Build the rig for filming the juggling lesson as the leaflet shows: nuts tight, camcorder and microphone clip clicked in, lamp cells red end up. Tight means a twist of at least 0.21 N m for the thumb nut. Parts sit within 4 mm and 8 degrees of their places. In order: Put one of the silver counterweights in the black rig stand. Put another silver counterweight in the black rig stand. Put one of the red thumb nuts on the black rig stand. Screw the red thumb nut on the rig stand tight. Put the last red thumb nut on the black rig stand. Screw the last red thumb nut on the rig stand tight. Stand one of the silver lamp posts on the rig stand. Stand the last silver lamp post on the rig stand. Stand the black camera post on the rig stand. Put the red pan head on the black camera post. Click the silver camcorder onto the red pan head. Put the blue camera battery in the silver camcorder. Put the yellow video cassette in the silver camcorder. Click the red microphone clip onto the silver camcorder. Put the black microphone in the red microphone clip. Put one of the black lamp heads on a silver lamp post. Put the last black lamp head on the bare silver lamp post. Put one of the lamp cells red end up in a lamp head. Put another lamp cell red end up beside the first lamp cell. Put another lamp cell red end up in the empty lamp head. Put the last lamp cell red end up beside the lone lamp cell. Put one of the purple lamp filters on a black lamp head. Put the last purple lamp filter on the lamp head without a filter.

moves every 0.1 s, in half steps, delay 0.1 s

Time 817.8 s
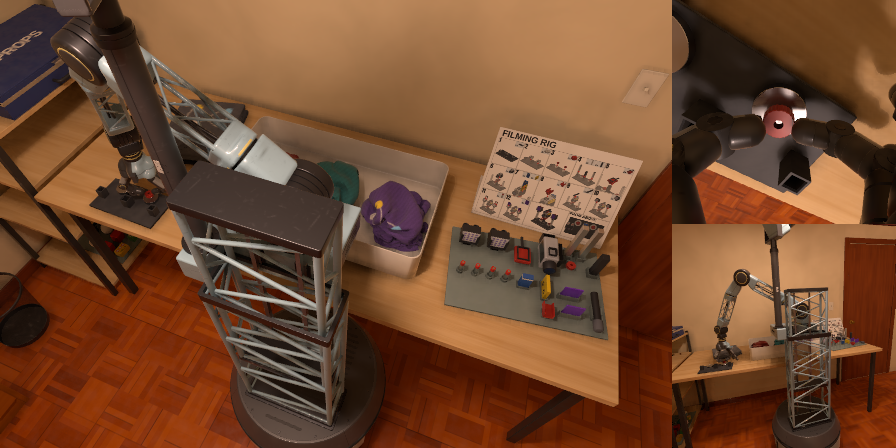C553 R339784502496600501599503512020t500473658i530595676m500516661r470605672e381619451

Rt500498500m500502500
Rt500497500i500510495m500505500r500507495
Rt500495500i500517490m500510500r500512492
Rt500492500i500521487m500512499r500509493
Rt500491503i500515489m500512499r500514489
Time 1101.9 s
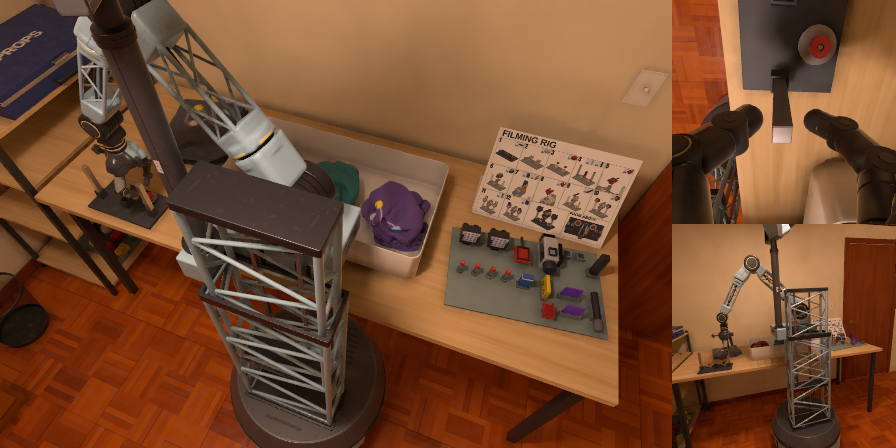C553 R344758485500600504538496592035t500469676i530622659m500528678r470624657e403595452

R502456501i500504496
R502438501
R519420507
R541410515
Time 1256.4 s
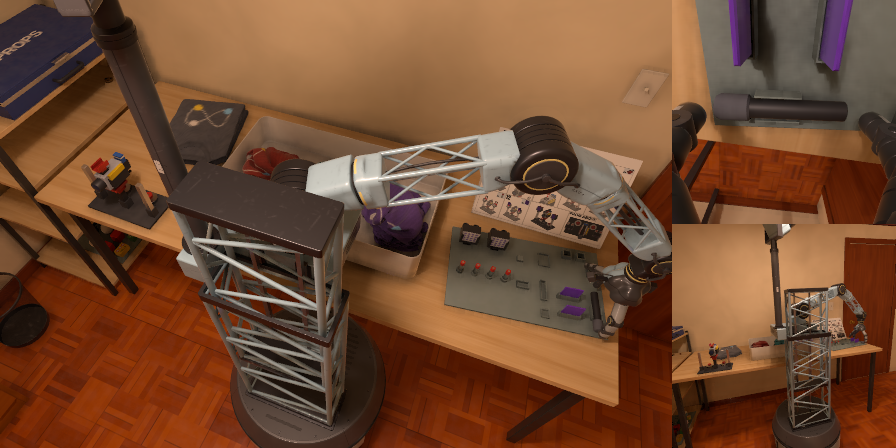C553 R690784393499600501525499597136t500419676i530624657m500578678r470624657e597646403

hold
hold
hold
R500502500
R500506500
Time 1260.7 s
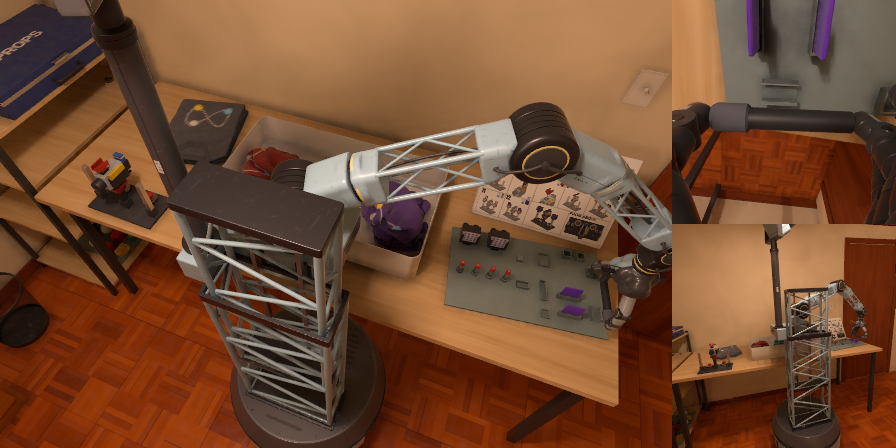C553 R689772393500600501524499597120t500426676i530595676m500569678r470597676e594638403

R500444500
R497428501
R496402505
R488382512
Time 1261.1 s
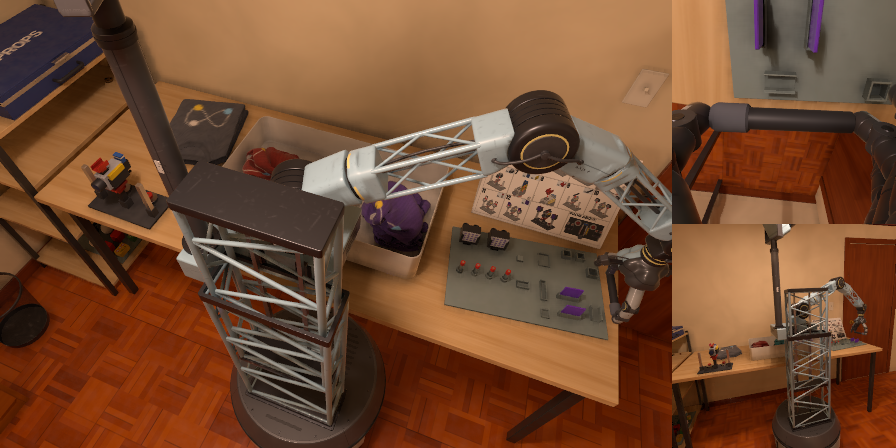C553 R689760393500600501524499597120t500426676i530595676m500569678r470597676e591632403

R471364528
R451362547
R425386573
R404418589
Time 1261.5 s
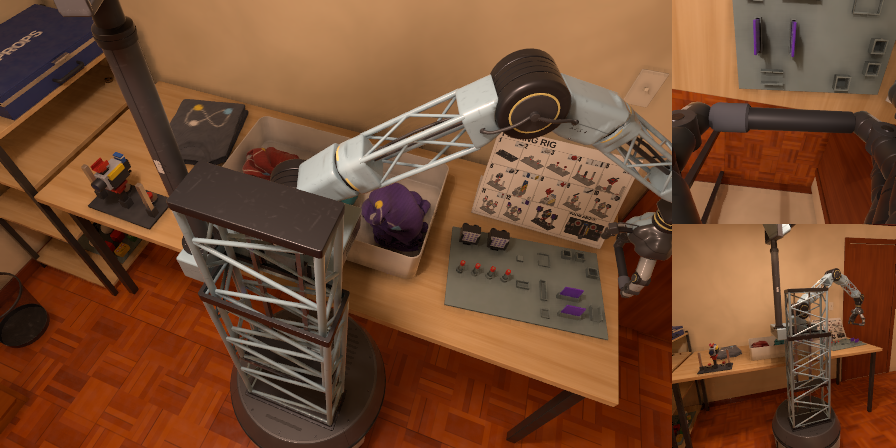C553 R682733400501600501524499597120t500426676i530595676m500569678r470597676e581614407

R387446606
R367466625501502503500
R347484644
R334494653499504502500
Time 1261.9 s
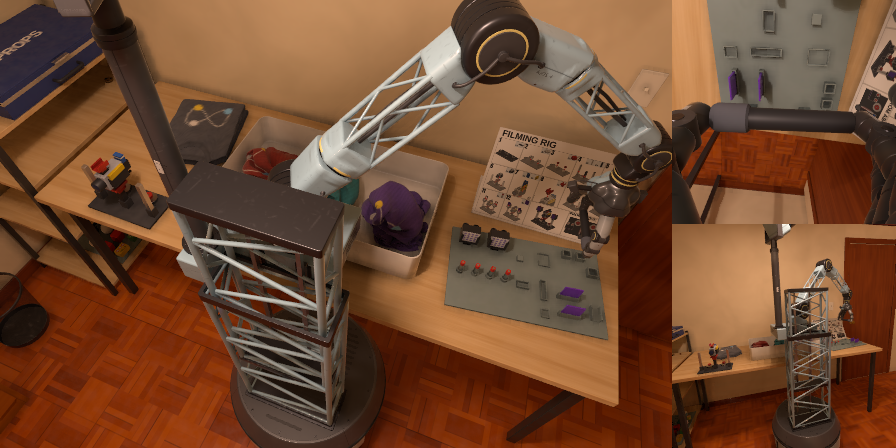C553 R657723423501600501525498597120t500426676i530595676m500569678r470597676e562593417

R326498654
R326498652
R329496649501502503500
R335498641500504504500
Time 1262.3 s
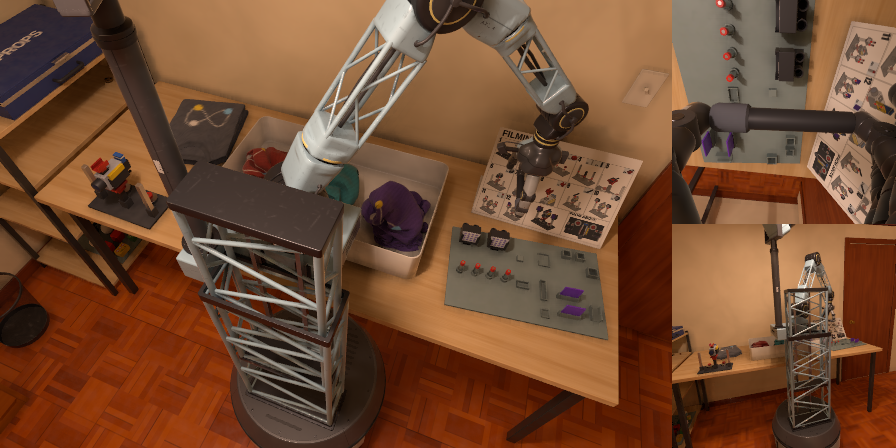C553 R623723455501600501527499596120t500426676i530595676m500569678r470597676e540579429

R338498635
R338498624499502502500
R336496616499502502500
R334498607501502503500
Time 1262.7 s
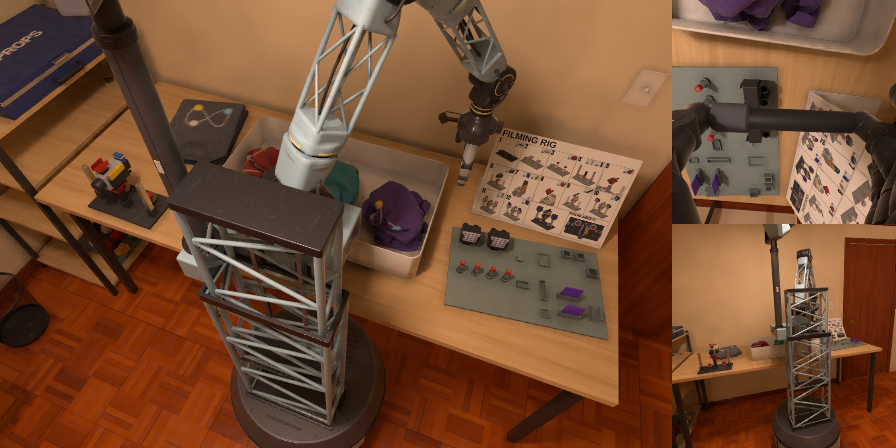C553 R590722482501600500530500596120t500426676i530595676m500569678r470597676e522572437

R334504598501502503500
R335506590501502503500
R333506584501502503500
R336504579501502503500
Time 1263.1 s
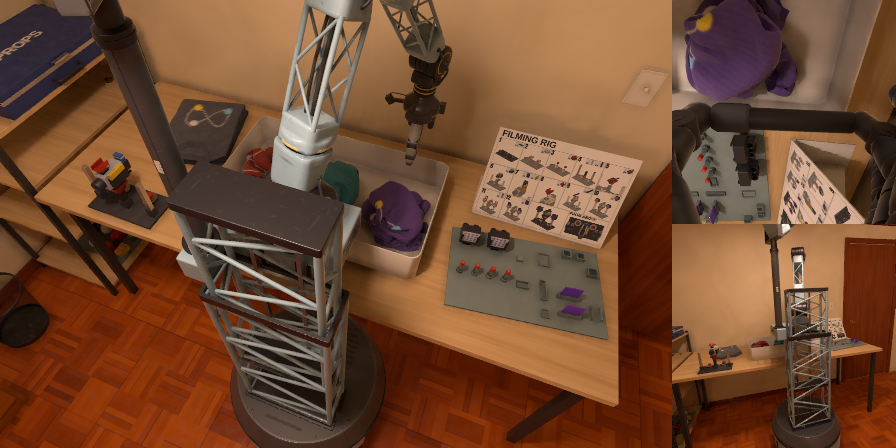C553 R555723501500600500531500595120t500426676i530595676m500569678r470597676e507568441

R338504575501502503500
R338506574501502503500
R337508573501502503500
R335506572501502503500
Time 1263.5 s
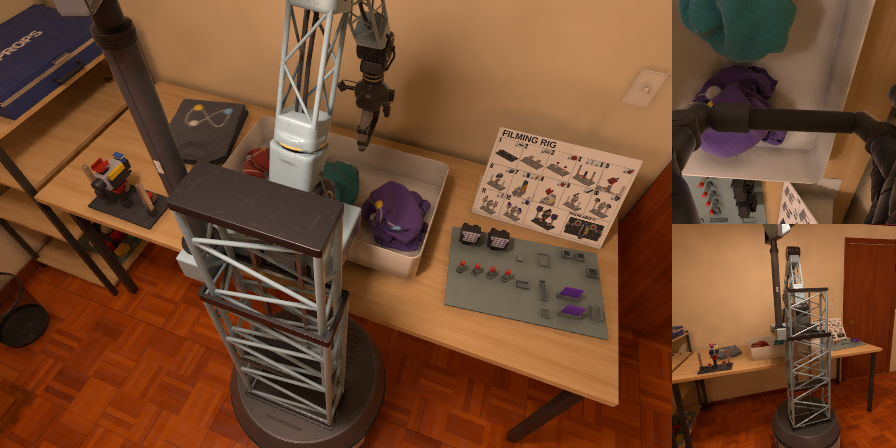C553 R522724517500600500533500594120t500426676i530595676m500569678r470597676e497567445

R331502570501502503500
R327498559
R323496546501502503500
R321496536
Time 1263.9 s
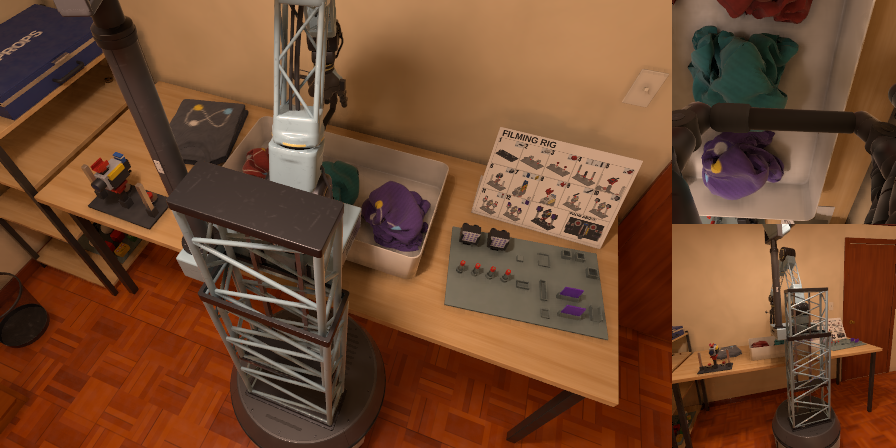C553 R487725530500600499534500594120t500426676i530595676m500569678r470597676e487569453

R319498522501502503500
R319498511499502502500
R321498494499504502500
R321498481
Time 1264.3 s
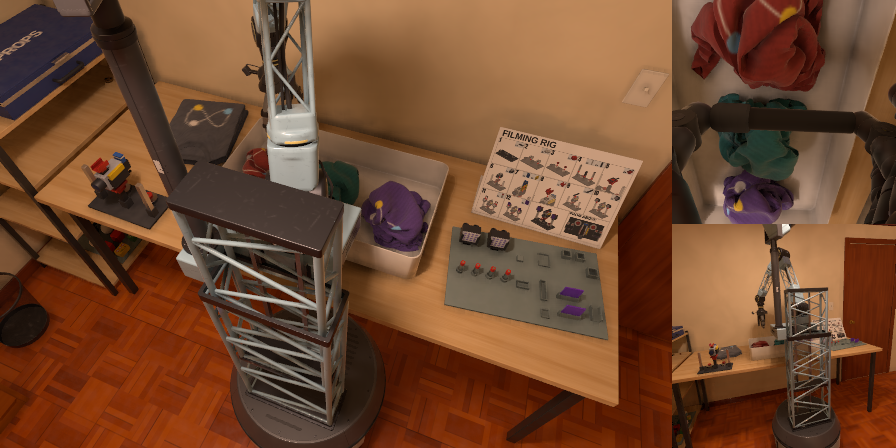C553 R450724534500600499536501593119t500426676i530595676m500569678r470597676e476570458

R321500467
R321496457501502503500
R320496449
R322496441501502503500
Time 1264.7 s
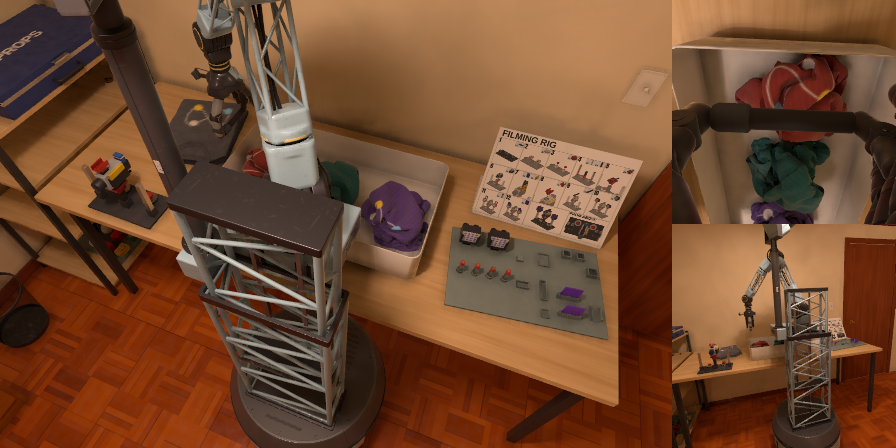C553 R413724527500600499538501592119t500426676i530595676m500569678r470597676e462572460

R325502434499502502500
R328504429
R326506428499502502500
R324506427
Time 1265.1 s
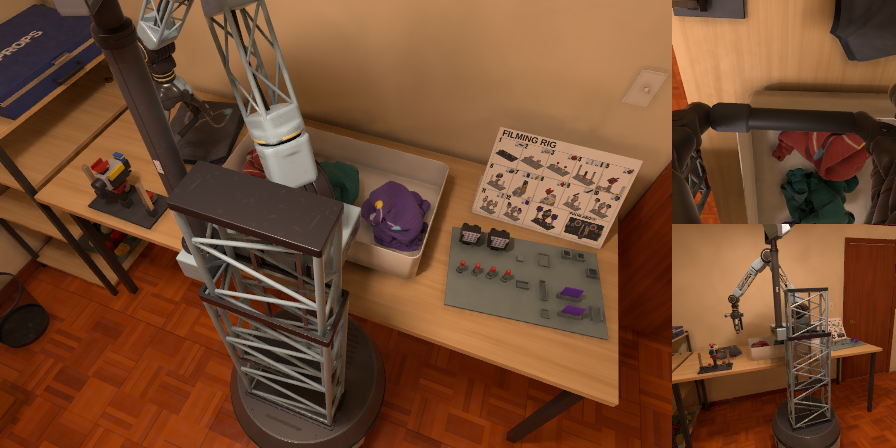C553 R377724513500600499540501592119t500426676i530595676m500569678r470597676e446576461

R331504431
R342502436
R360500444e424538501
R373500450
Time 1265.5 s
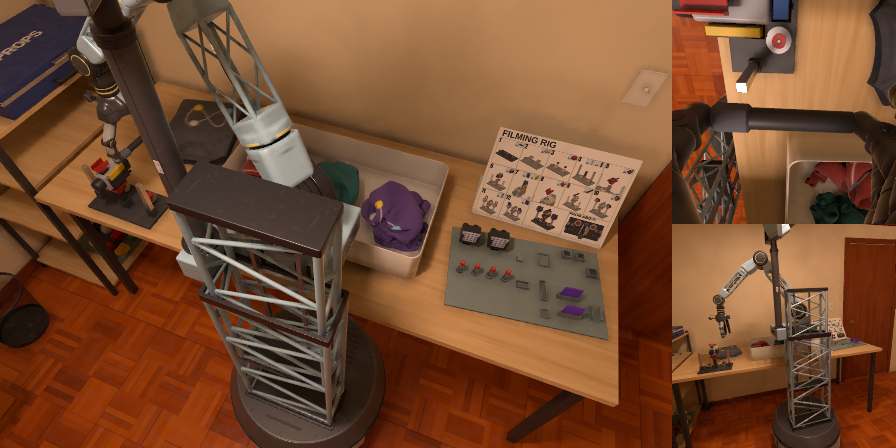C553 R343725499500600499540501591119t500426676i530595676m500569679r470597676e427584461

R395504461
R415510468
R449518482
R475524492
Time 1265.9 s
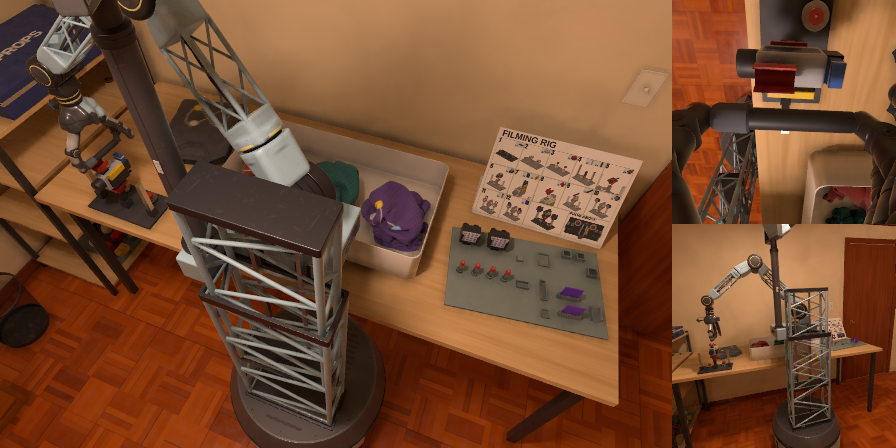C553 R322726492500600499540501592119t500426676i530595676m500569679r470597676e413591461

R494520499
hold
hold
R503498499
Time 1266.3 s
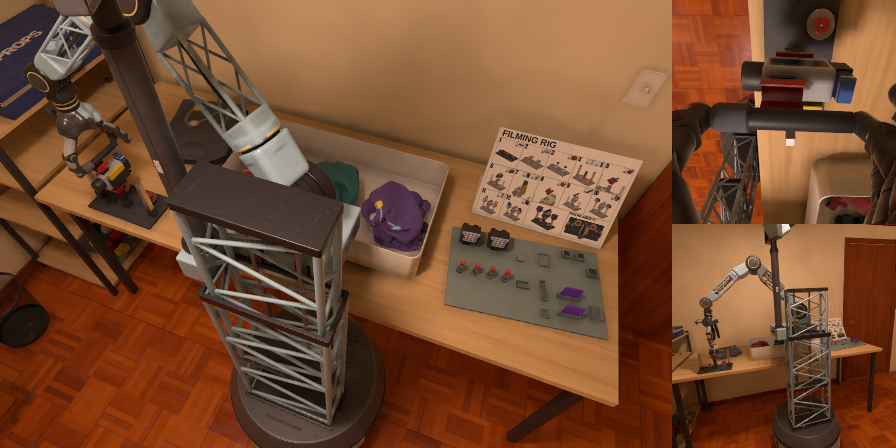C553 R320730491500600499540501592119t500426676i530595676m500569679r470597676e410594461

hold
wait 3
R503500499
hold
hold
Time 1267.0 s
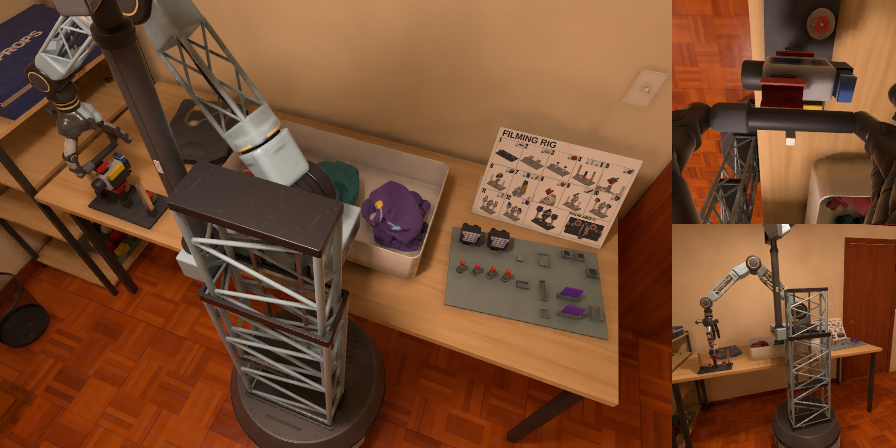C553 R321730491499600499540501592119t500426676i530595676m500569679r470597676e410594461

hold
R496500503
R496500505
R494502508
R494504508500502500500
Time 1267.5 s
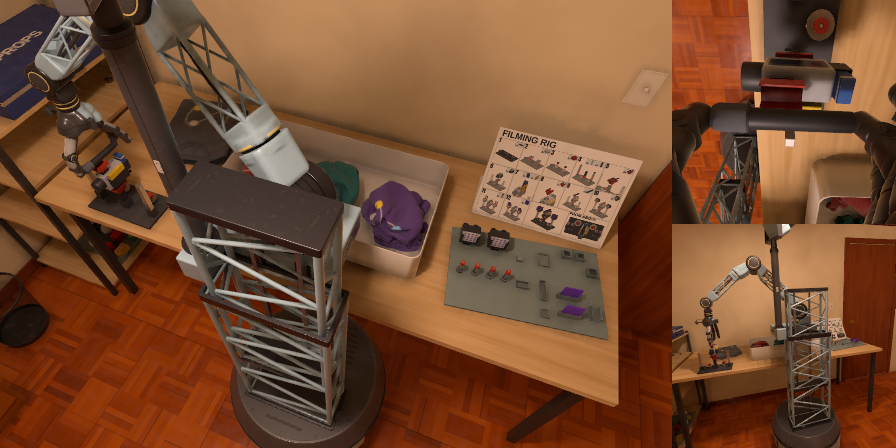C553 R320730492499600499540501592119t500426676i530595676m500569679r470597676e410594461

R492508507
R493510505
R496508505
R499506502499502502500
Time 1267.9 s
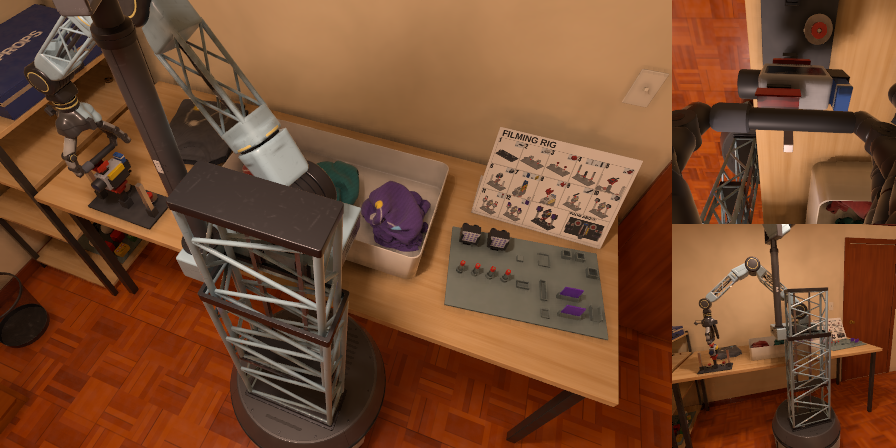C553 R319731493499600499541501591119t500426676i530595676m500569679r470597676e408596462

hold
hold
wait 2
R499500497
R497502496
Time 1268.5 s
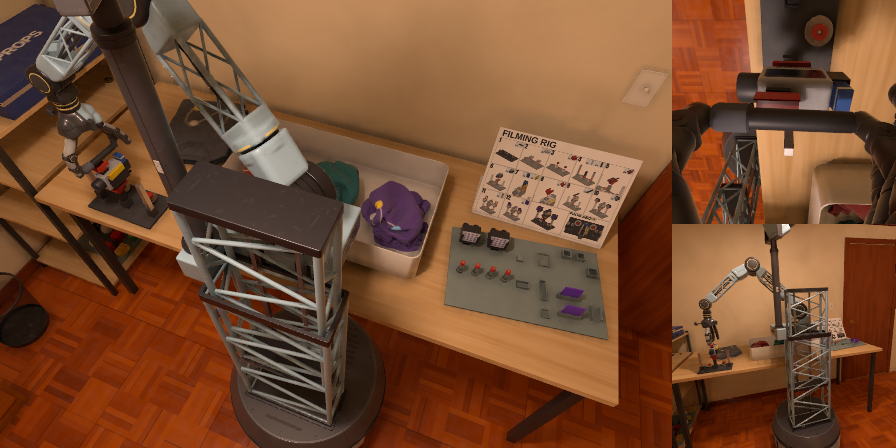C553 R318732494499600498542502591119t500426676i530595676m500569679r470597676e408596463

R497504496
R500504500
R502506501
R503506499
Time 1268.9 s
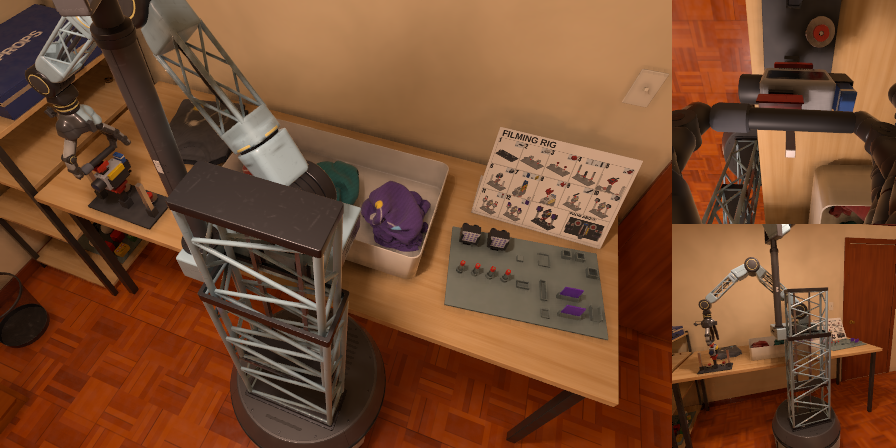C553 R318733493499600498542502591119t500426676i530595676m500569679r470597676e408597463

R501508498
R501508498
R500510500
R500508500
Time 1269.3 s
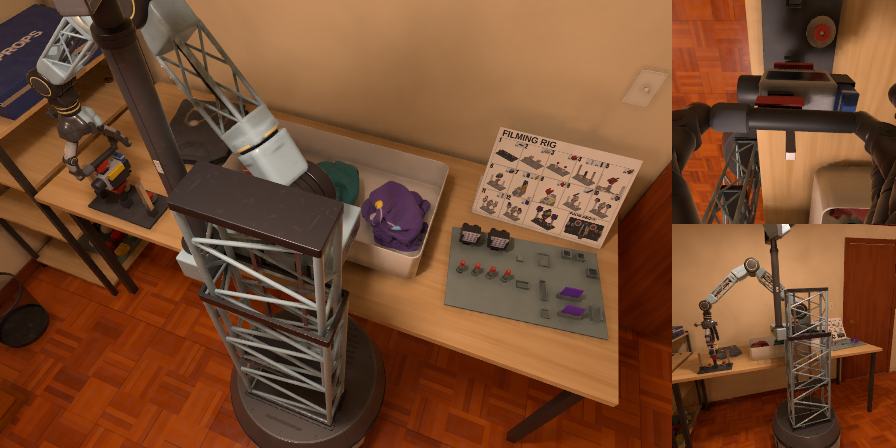C553 R318735493499600498542502591119t500426676i530595676m500569679r470597676e407597463

R500508500
R500506500
R502506501
R500500500
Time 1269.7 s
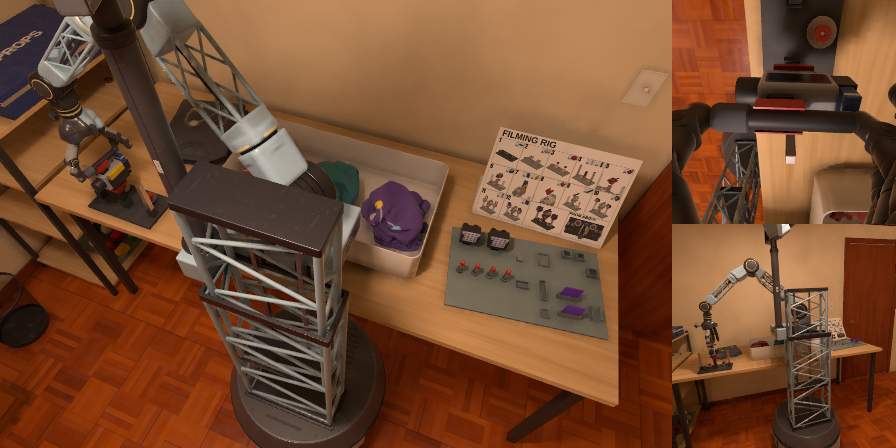C553 R318736493499600498542502591119t500426676i530595676m500569678r470597676e406598464

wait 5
Rm500479501r500499500
Rt500507501m500490501
Rt500499500m500500501r500501500
Rm500501500r500501500
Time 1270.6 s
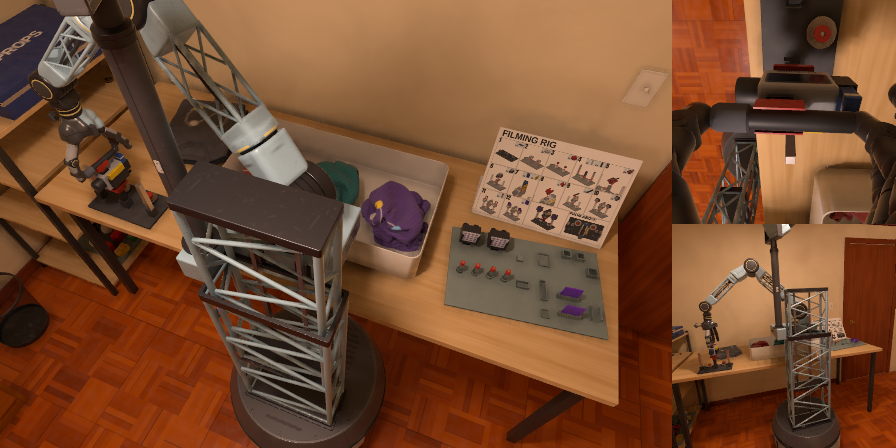C553 R318736493499600499542502591121t500426676i530595676m500570678r470597676e406598464

Rt500499500
Rt500499500m500499500
Rt500499500m500501500
Rt500494501i500504498m500506500r500503498
Rt500492501i500515492m500510500r500514492
Rt500493500i500517491m500508500r500520487
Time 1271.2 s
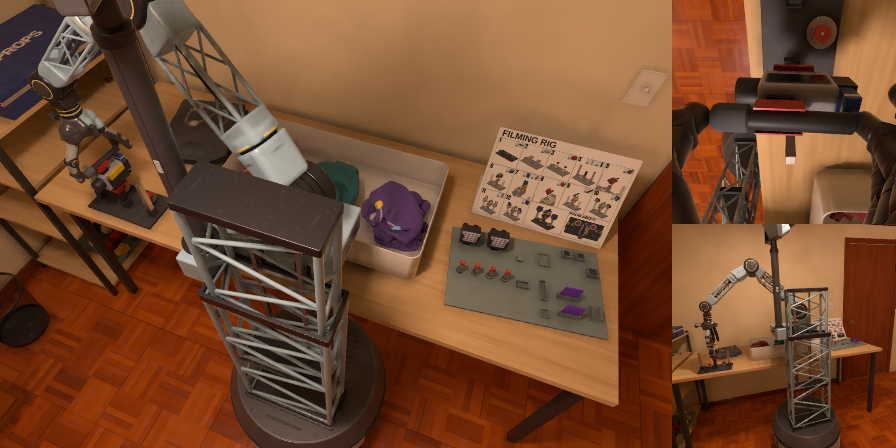C553 R318737493499600499542502591127t500422676i530595676m500573678r470598675e406598464

Ri500520488r500519487
Rt500499499i500515489r500513490
Rt500501499i500510492r500508493
Ri500505496
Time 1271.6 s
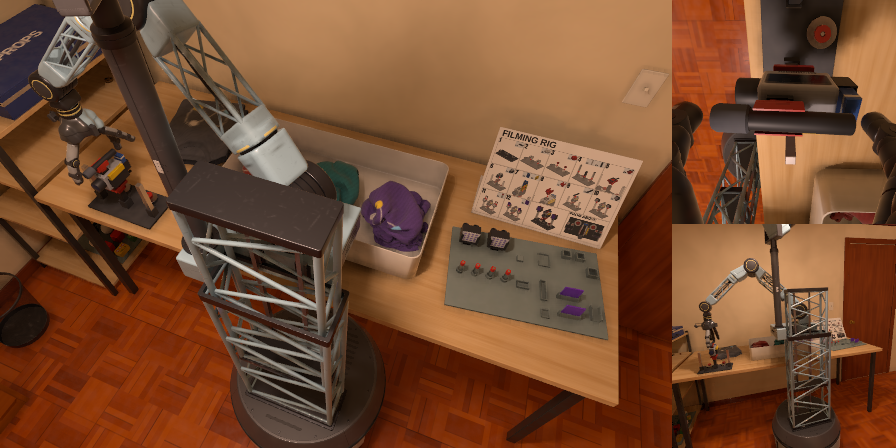C553 R318737493499600498542502591142t500415676i530620662m500581678r470620661e406598464

Rr500503498
Rt500501500
R502492501i500502498
R502480501
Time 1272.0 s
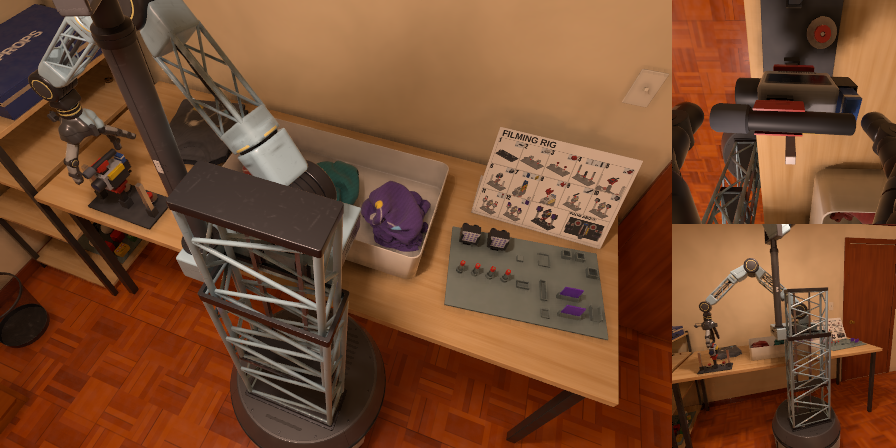C553 R318736493499600498542502591140t500417676i530624658m500581678r470625657e406598464

R500464500
R500454500
R500462500
hold
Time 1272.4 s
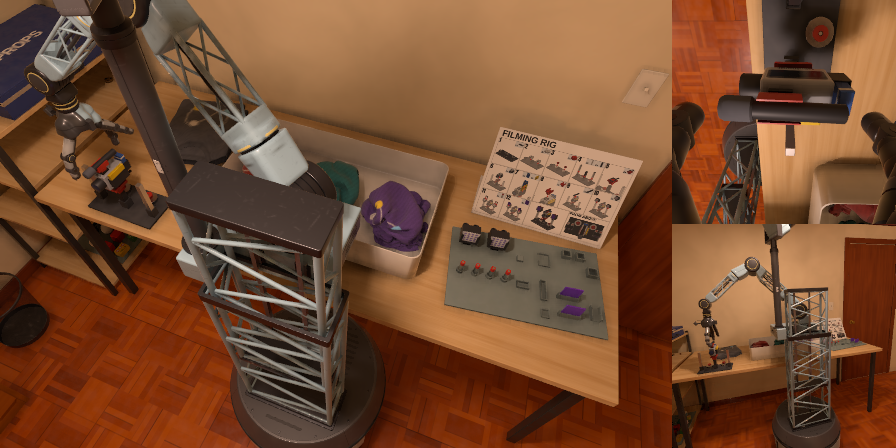C553 R318730493498600499542502591140t500417676i530625657m500581678r470624657e409596462

R501496498
R500500500
Rm500501500
R503494499t500504500m500497500
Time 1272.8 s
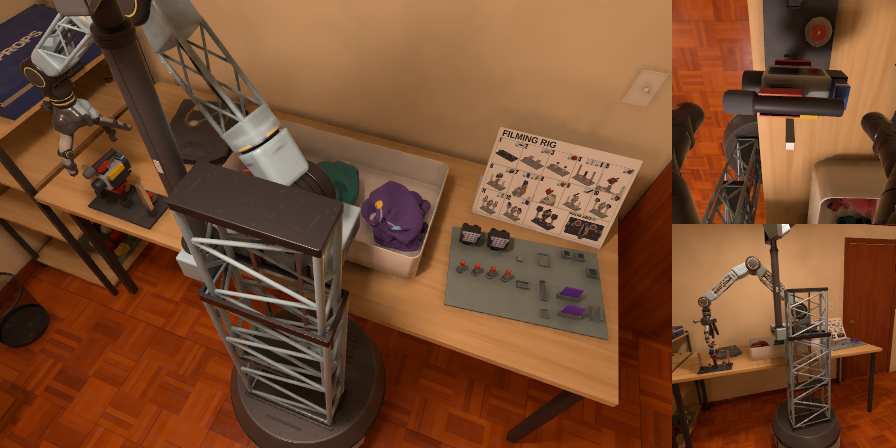C553 R318728493499600499542502591140t500417676i530625657m500581678r470624657e409595462

R504484500t500507500m500493500
R516476503t500510500m500490500
R535476510t500509500m500490500
R557484520t500507500m500490500
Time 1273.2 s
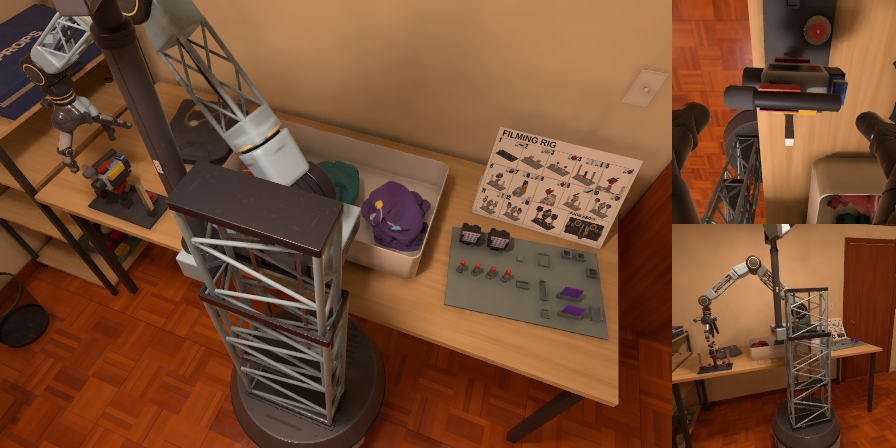C553 R319725493499600499542502591127t500424676i530625657m500574679r470624657e411593461

R576492527t500505500m500489500
R596496535t500506500m500489500
R615496537t500507500m500489500
R634500544t500508500m500489500
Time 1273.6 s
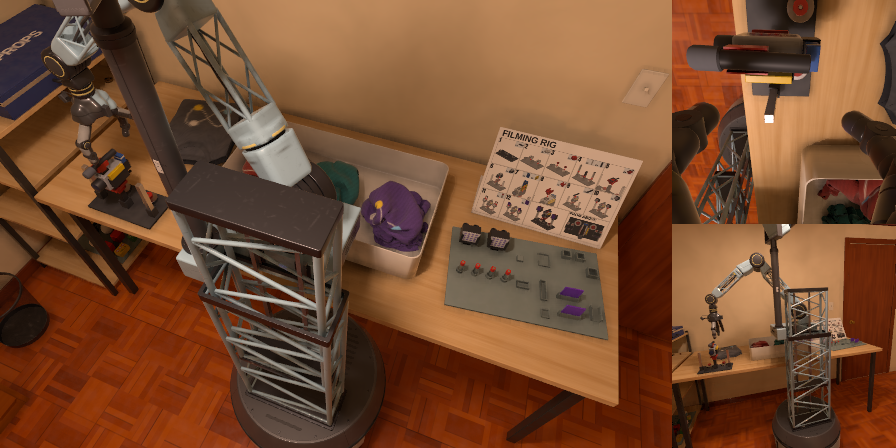C553 R334723498498600499542502591106t500432676i530625657m500561678r470624657e421587461

R652506548501498498500t500508500m500489500
R660512554t500508500m500489500
R660514559501498498500t500509500m500489500
R660514559499498497500t500509500m500489500
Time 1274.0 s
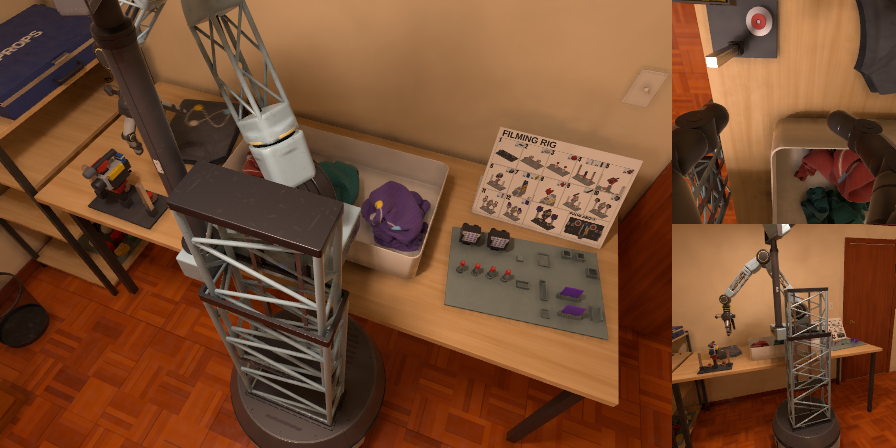C553 R363724508498600499541501591084t500440676i530625657m500547678r470624657e437579461

R666510553499496497500t500509500m500488500
R668506552t500509500m500494500
R670504557500496500500t500510500m500494500
R669504554t500511500m500496500
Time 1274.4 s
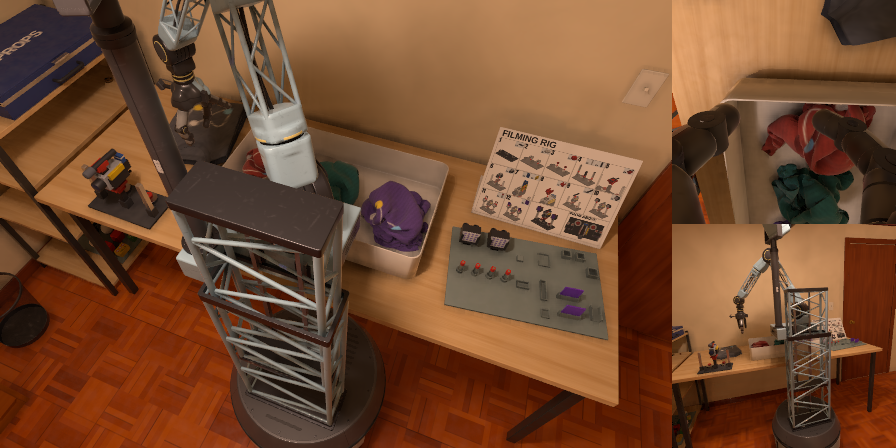C553 R397727519499600499539501592061t500450676i530625657m500535679r470624657e453574461

R668506543501498498500t500512500
R670500528501498498500t500507500
R673494518501496498500t500504499i500498501m500493498r500499501
R675494510t500502500i500500499m500499500r500500499
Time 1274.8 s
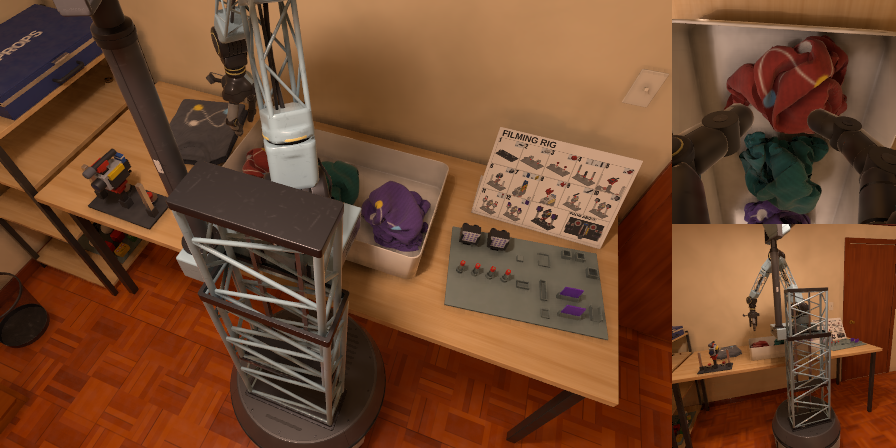C553 R432728528498600499537502593046t500462676i530625657m500531678r470624657e468572461

R674500499499496497500t500505500i500501499m500501500
R673502492t500505499i500500501m500496499r500499501
R672502483501498498500t500503500i500501500m500502500r500501499
R672502469501498498500
